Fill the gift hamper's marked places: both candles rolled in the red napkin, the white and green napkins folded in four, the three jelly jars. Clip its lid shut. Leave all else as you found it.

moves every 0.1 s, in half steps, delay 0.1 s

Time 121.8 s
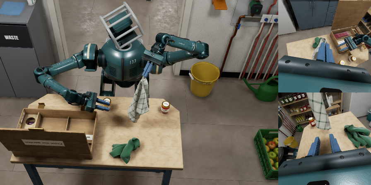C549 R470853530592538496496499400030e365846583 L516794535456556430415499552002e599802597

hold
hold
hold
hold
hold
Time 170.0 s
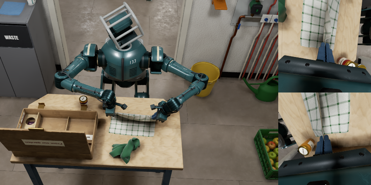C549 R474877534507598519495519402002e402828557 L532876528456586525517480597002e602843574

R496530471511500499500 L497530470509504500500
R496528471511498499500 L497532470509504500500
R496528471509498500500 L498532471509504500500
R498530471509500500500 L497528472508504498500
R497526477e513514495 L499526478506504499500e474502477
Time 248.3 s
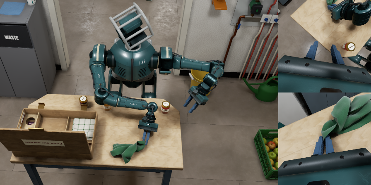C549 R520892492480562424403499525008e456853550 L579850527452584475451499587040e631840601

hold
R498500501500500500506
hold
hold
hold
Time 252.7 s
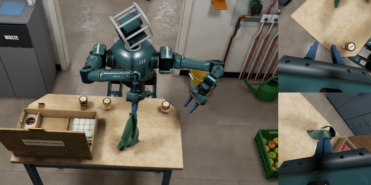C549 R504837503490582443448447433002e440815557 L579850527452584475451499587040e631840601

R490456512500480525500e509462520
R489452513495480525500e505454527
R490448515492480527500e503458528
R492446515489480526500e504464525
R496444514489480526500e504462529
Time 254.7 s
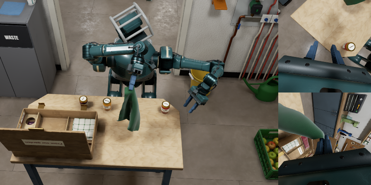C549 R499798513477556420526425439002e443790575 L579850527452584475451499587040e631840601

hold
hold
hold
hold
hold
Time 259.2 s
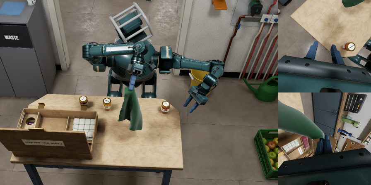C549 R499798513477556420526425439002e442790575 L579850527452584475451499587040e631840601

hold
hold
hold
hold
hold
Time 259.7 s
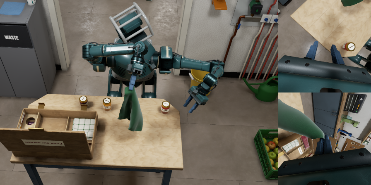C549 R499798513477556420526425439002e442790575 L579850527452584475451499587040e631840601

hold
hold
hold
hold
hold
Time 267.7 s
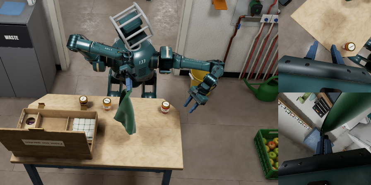C549 R496797510508516402548586518002e422785587 L579850527452584475451499587040e631840601

hold
hold
R500500500503506485500
R500498500505510470500
R500498500506512465500e510500497
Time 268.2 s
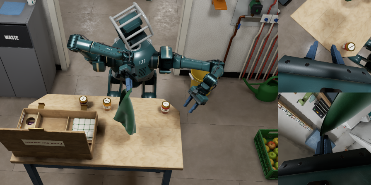C549 R496797510507517402558579518002e422785586 L579850527452584475451499587040e631840601

R499498498506512465500
R500500500506512465500
R500502500506512465500
R500500500506512465500
R502500499505512463500
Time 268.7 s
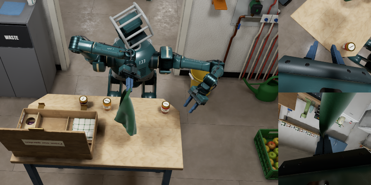C549 R496798510502521402581557514002e424786585 L579850527452584475451499587040e631840601

R501500497505512463500
R501502497506512465500
R500500500505512466500
R500500500505512466500
R500500500506510465500e504502498
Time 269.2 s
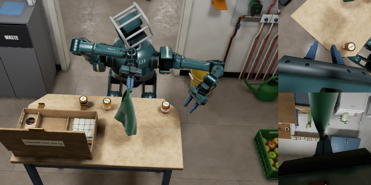C549 R496798510499526403596527506002e426787582 L579850527452584475451499587040e631840601

R502498499506510465500
R503498501505512463500
R503500501505512463500
R500500500506512465500
R500500500506512465500
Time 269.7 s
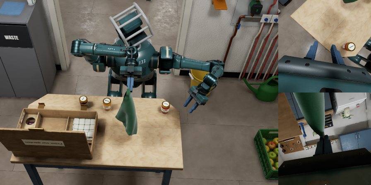C549 R497798510499532405600493496002e427788580 L579850527452584475451499587040e631840601

R501500502506512465500
R503500501506512465500
R500498500505516466500
R499498498504520469500e513496500
R499500498502522470500
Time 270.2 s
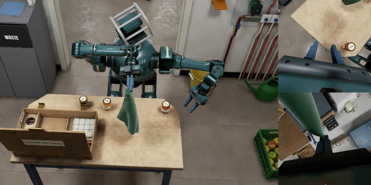C549 R498798510498537407590461482002e428790578 L579850527452584475451499587040e631840601

R499500498502522470500
R497500499504522469500
R497500499504522469500
R498500501504522469500
R498500501504524469500
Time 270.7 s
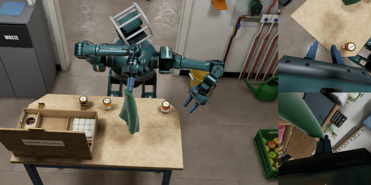C549 R497798510490542410570438464002e432790577 L579850527452584475451499587040e631840601

R500500500505524470500
R500500500505522470500
R497500499502522470500e512498501
R500500500502522470500
R500498500504522469500
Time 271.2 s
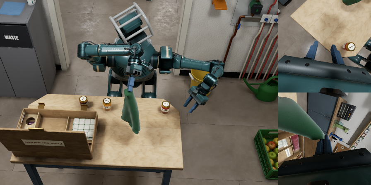C549 R498798510484549415536423448002e437790576 L579850527452584475451499587040e631840601

R500500500504522469500
R500500500504522469500
R501500502504522469500
R500500500504522469500
R500502500502522470500
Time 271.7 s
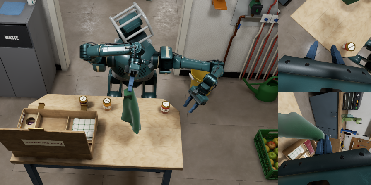C549 R498798510482557420504419442002e439790575 L579850527452584475451499587040e631840601

R502502499502522470500
R502502499504522469500e509498500
R500500500504524469500
R500500500504524469500
R500500500503524471500
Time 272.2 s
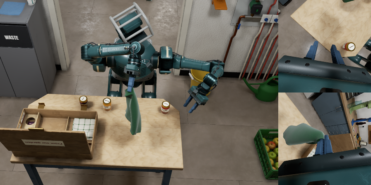C549 R498798510483564425468425443002e441791574 L579850527452584475451499587040e631840601

R499500498500526475500
R499500498499528476500
R499500498500528475500
R499502498500528475500
R500502500500528475500
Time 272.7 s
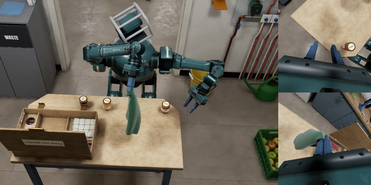C549 R498798509481569430437437454002e443792574 L579850527452584475451499587040e631840601

R502500499501528477500
R502500499501530477500
R502500499500530475500
R502500499499528476500
R500500500499528476500e509496504
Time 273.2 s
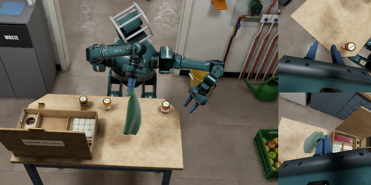C549 R498798508480574436413456477002e448793573 L579850527452584475451499587040e631840601

R499500498500528475500
R499498498500528475500
R500500500500528475500
R503502501500528475500
R504502498500528475500
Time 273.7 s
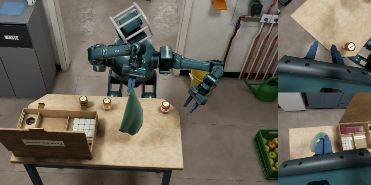C549 R498798508481579441403476499002e450792573 L579850527452584475451499587040e631840601

R503502496500528475500
R501502497499526478500
R500502500500516487500
R500500500500506496500
hold
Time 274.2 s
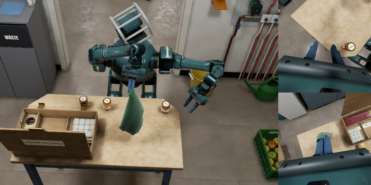C549 R498798508484582445402494520002e451793573 L579850527452584475451499587040e631840601

hold
hold
hold
hold
hold
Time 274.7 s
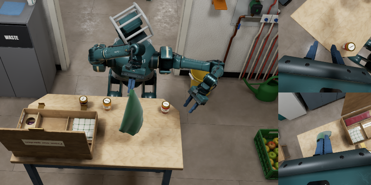C549 R498798508484582445402494520002e452793573 L579850527452584475451499587040e631840601

hold
hold
hold
hold
hold
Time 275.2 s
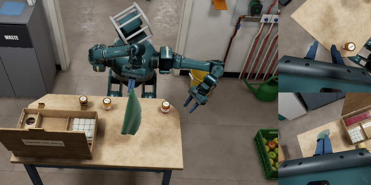C549 R498798508484582445402494520002e452793573 L579850527452584475451499587040e631840601

hold
hold
hold
hold
hold
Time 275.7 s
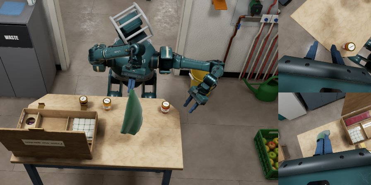C549 R498798508484582445402494520002e452793573 L579850527452584475451499587040e631840601

hold
hold
hold
hold
hold
hold
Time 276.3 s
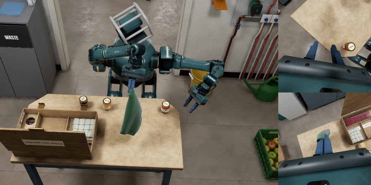C549 R498798508484582445402494520002e452793573 L579850527452584475451499587040e631840601

hold
hold
hold
hold
hold
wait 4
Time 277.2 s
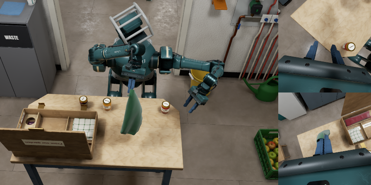C549 R498798508484582445402494520002e452793573 L579850527452584475451499587040e631840601

hold
hold
hold
hold
hold
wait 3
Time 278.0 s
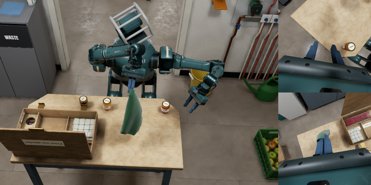C549 R498798508484582445402494520002e452793573 L579850527452584475451499587040e631840601

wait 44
R498500501497488506500
R498498501494476514500
R498498501491470518500
R501498502491470518500
R498498501493470517500e472494503
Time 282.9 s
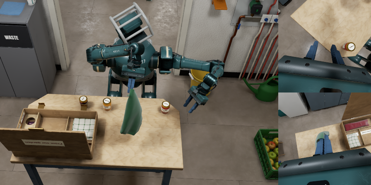C549 R498798508485578439401485505002e447793572 L579850527452584475451499587040e631840601

R500498500494470519500
R501496502492470520500
R501496502491470518500
R499498503491470518500
R499500503491470518500
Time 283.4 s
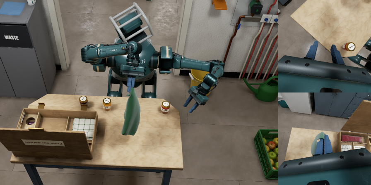C549 R498797508490571430408468480002e440793573 L579850527452584475451499587040e631840601

R501498502491470518500
R501498502494470519500
R501498502494470519500
R502498504491470518500
R502498504491470518500e472502503
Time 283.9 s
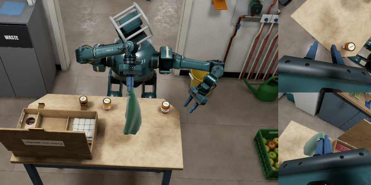C549 R499797509499565424424450458002e433794572 L579850527452584475451499587040e631840601

R502498504491470518500
R502498504491470518500
R501500502493470517500
R502500504493470517500
R502500504491470518500
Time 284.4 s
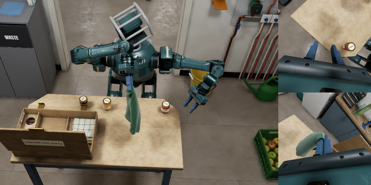C549 R499796510512559420450434443002e425796572 L579850527452584475451499587040e631840601

R502500504492470520500
R502498504491470518500
R502498504491470518500
R502500504491470518500
R503500505493470517500e483506502
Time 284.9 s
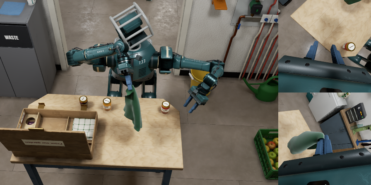C549 R500796512525556421480423439002e419799571 L579850527452584475451499587040e631840601

R504500507491470518500
R503498505488470516500
R505498504483470511500
R504496503482472509500
R503496505481472508500
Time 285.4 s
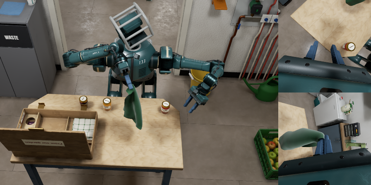C549 R501796513538552424506416445002e415802571 L579850527452584475451499587040e631840601

R503498505481470508500
R503498505482470509500
R506498506482470509500
R506498508481470508500
R506498506481470508500
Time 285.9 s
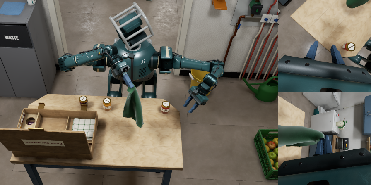C549 R502795515554543428526410465002e408808570 L579850527452584475451499587040e631840601

R504500507482470509500
R504500507482470509500e485520497
R503500505481470508500e484518500
R502498508481470508500
R502500508482470509500
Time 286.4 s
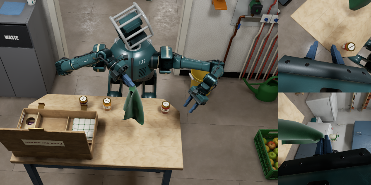C549 R503795517570537439539409490002e404815568 L579850527452584475451499587040e631840601

R504500507482470509500
R503498510481470508500
R503498510481470508500
R503500510482472509500
R503502510481472510500
